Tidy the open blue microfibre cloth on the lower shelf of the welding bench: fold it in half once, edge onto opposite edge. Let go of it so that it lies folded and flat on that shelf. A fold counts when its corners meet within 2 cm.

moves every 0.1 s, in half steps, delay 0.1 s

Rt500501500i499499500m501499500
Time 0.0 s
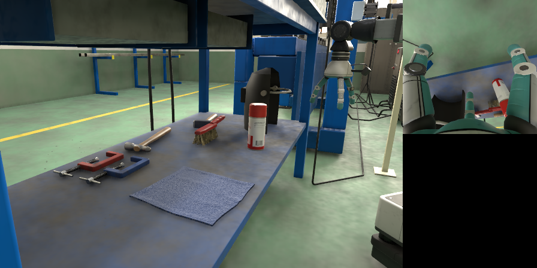C516 R621544521500600500405500468142t500418647i571541647m429541647e639482503

Ri496498501m504498501
Rt500520506i483490505m512493504
Rt500525507i483490505m513493504
Rt500525506i483490504m511493503
Rt500526503i483490502m508496501
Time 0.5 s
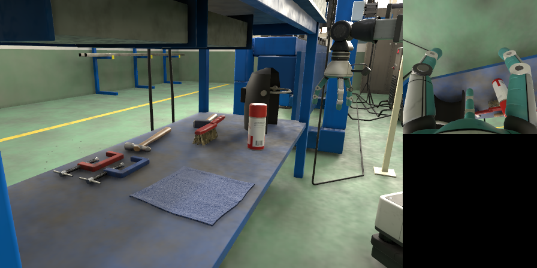C516 R621544521500600500405500468114t500438653i556532651m440534650e639482503

Rt500526501i483490501m506497500
Rt500526499i483490500m505497500
Rt500525496i483490498m505497499
Rt500521494i483490497m505497499
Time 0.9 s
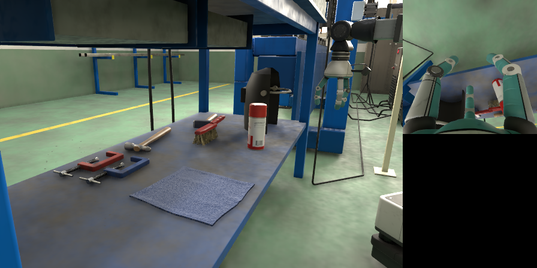C516 R621544521500600500405500468073t500469654i536521652m448530651e639482503

Rt500517494i485492498m505497499
Ri487493498m505497499
Rt500504498i488493498m505497499
Ri488493497m505497499
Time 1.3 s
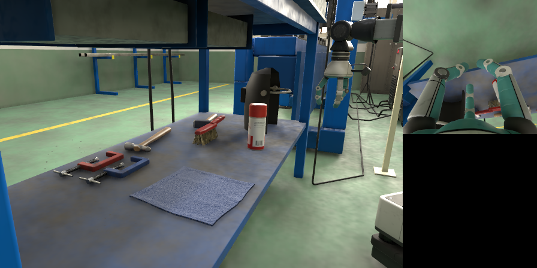C516 R621544521500600500405500468041t500489648i519511650m454527649e639482503

R500504500m505497498
R500514500i495497498m504497498e500514500
R500528500m503498498e500528500
R500542500e500540500
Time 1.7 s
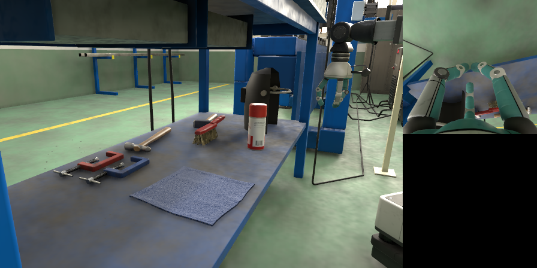C516 R621545521500600500405500468029t500490647i509505647m460523647e639483503

R500554500e500546500
R500560500e500548500
R500560500e500546500
R500560500e500546500
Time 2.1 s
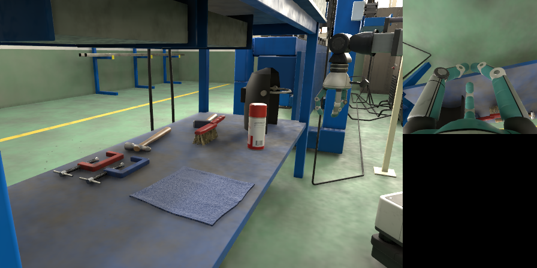C516 R621555521500600500405500468028t500490647i509505647m461522646e639492503

R500558500e500546500
R500558500e500546500
R500558500e500546500
R500558500e500546500
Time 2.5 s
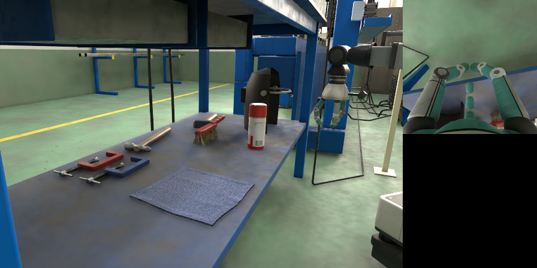C516 R621565521500600500405500468028t500490647i509505647m461522646e639502503

R500558500e500546500
R500556500e500546500
R500548500e500546500
R500534500e500534500
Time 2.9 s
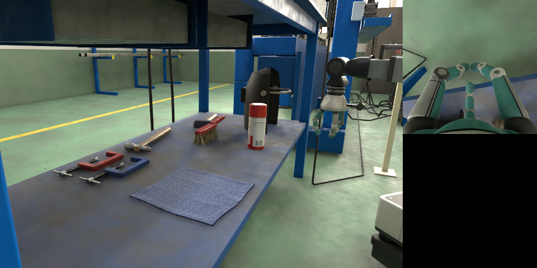C516 R621575521500600500405500468028t500490647i509505647m461522646e639512503

hold
hold
R500498498
R493500491
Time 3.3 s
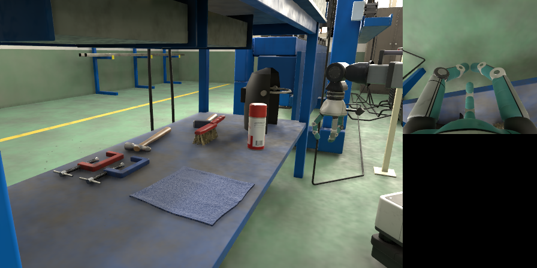C516 R621578521500600500405500468028t500490647i509505647m461522646e639517503

R481500483
R464500465500498500500
R450500447
R437500429500498500500
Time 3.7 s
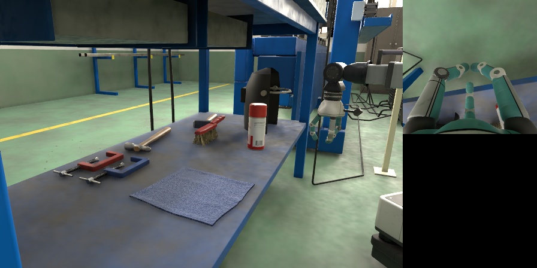C516 R616578515500600500406500467028t500490647i509505647m461522646e636517500

R429500420500498500500
R429500414
R428500412498496500500
R430500411
